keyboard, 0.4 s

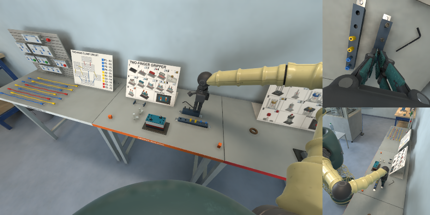R 251 627 617, 1 100 0, 29 -1 96, 8. Base. Head -6 45. Camera 706, 0 71 70, 100 0 0

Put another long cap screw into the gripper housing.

> d1 r41 x8
